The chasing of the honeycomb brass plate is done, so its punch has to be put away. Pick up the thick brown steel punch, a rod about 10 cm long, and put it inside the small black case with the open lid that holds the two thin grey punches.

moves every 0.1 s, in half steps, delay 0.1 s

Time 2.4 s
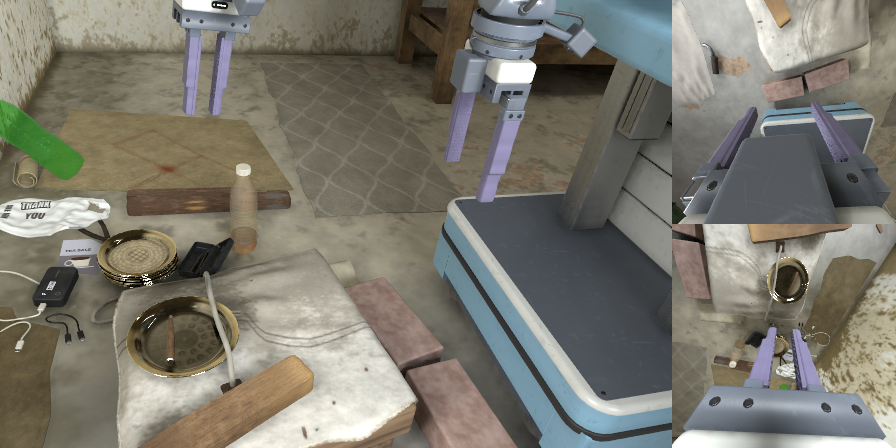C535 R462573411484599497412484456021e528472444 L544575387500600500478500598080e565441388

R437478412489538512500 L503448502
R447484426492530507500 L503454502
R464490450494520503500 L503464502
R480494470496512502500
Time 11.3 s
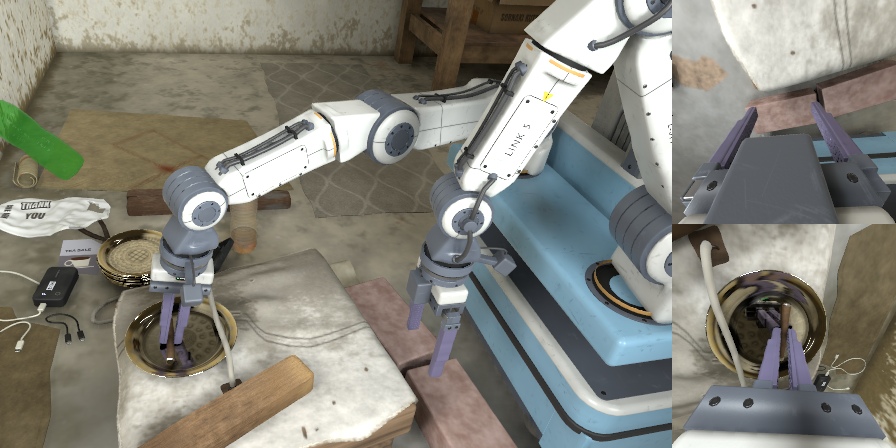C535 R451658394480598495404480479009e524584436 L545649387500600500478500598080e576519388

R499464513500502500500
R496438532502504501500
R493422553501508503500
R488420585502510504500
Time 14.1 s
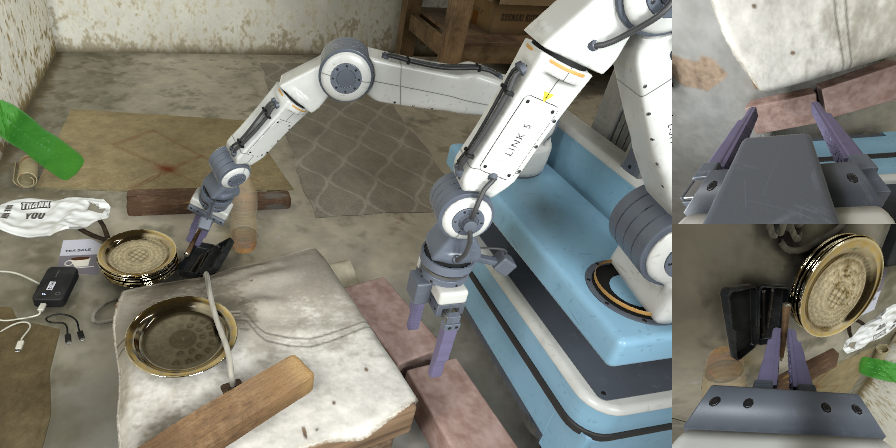C535 R438691496463590522409460511009e512579481 L545649387500600500478500598080e576519388

hold
hold
R500502500
hold
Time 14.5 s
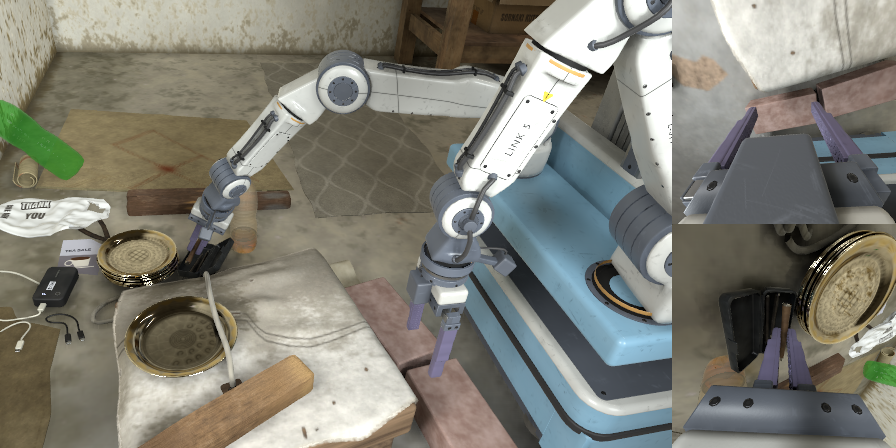C535 R438696496463590522409460511009e511585481 L545649387500600500478500598080e576519388

hold
R500500500
R496504500
R494508499
R492512498
R495512497
R495514497
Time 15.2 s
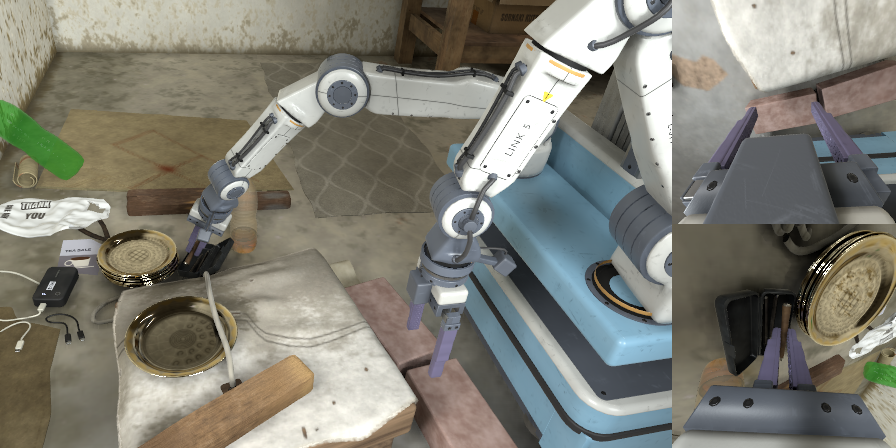C535 R437697496463590522409460511009e511587481 L545649387500600500478500598080e576519388

R497512498
R498514499
R498514499
R500514500
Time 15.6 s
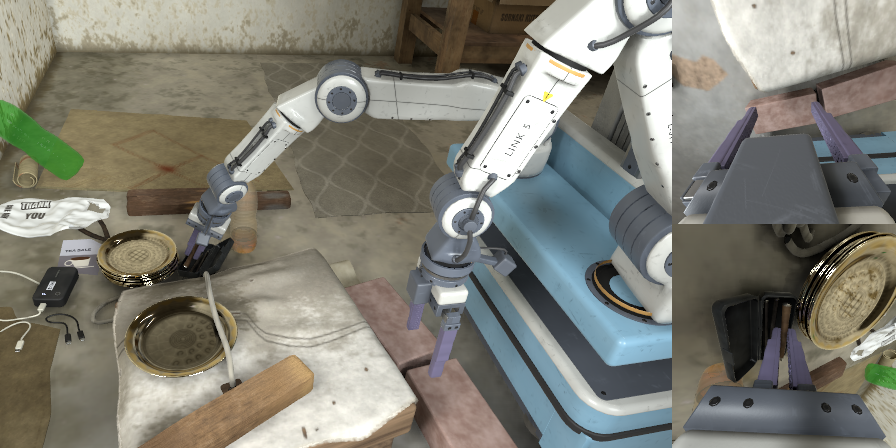C535 R436700496463590522409460511009e511589481 L545649387500600500478500598080e576519388

R500512500
hold
hold
hold
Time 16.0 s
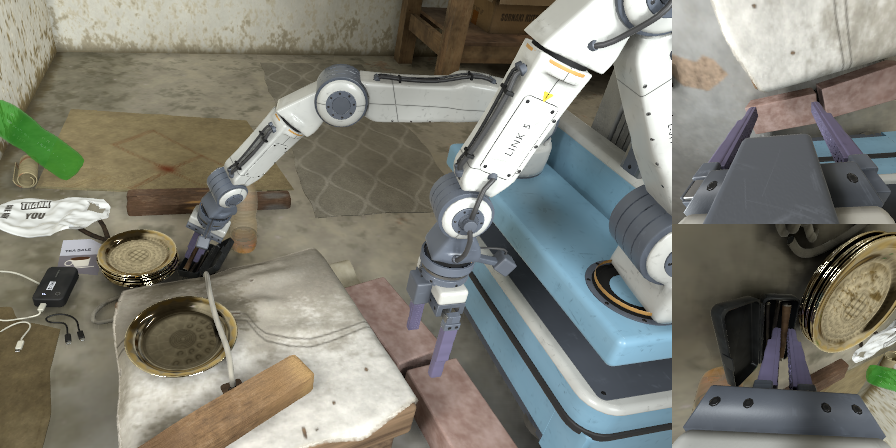C535 R436701496463590522409460511009e511591481 L545649387500600500478500598080e576519388

R500502500502500501514
R500502500502500501505
hold
R502504501500500500500
R502500501
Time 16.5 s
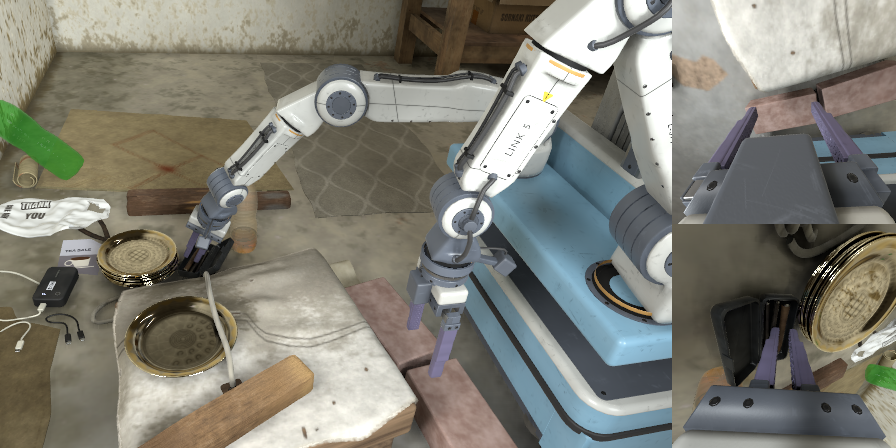C535 R436701496462590522409459511014e511591481 L545649387500600500478500598080e576519388

R504486498
R506466494
R506434490
R506408485
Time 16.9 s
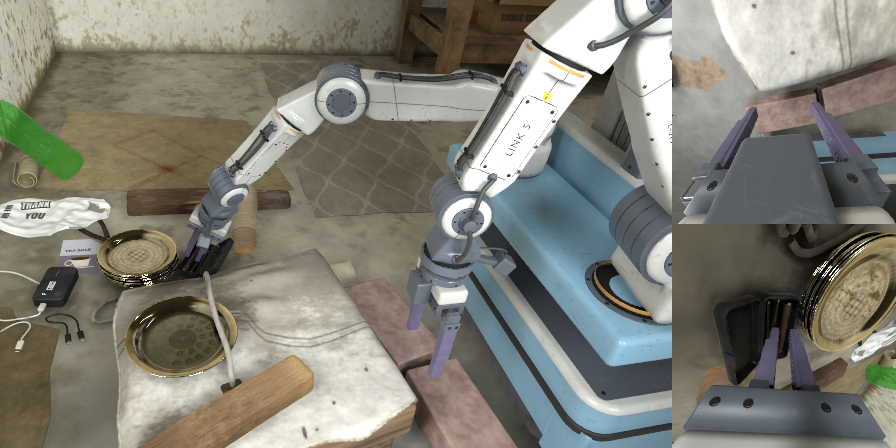C535 R437700495462590522409460511014e511589481 L545649387500600500478500598080e576519388

R507392483
R506384481
R503384479
R498386476
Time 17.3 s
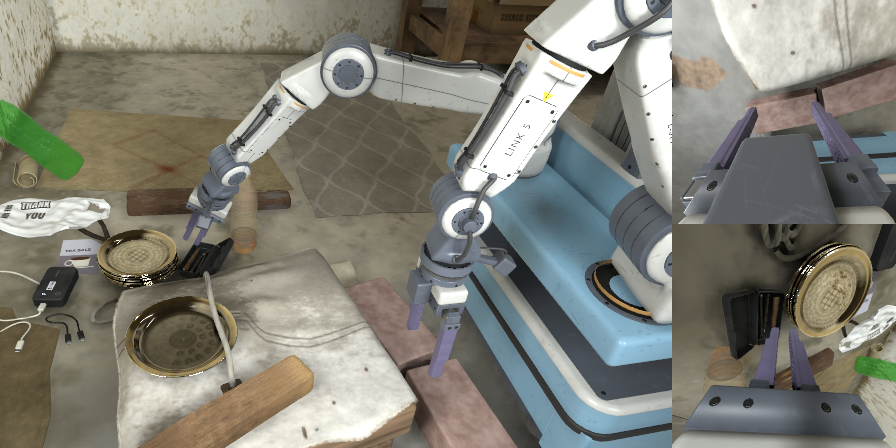C535 R437685493462590522409459511014e513575479 L545649387500600500478500598080e576519388

R495398476
R494416478
R497444485
hold
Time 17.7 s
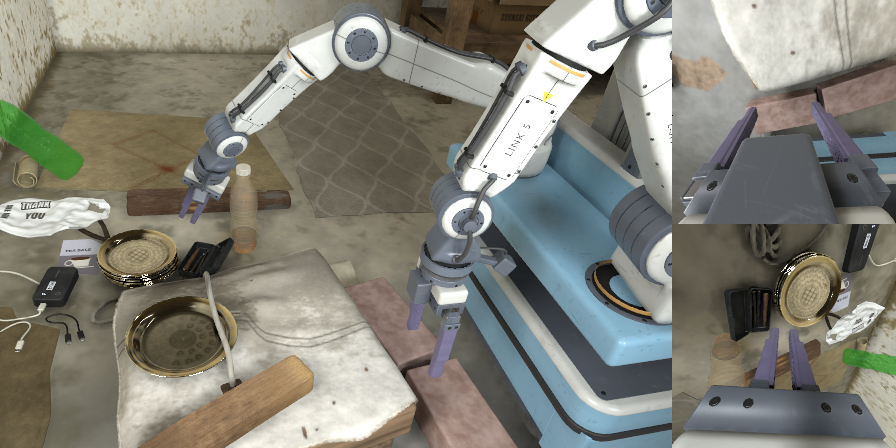C535 R437668490462590522409459511014e516563477 L545649387500600500478500598080e576519388

hold
hold
hold
hold
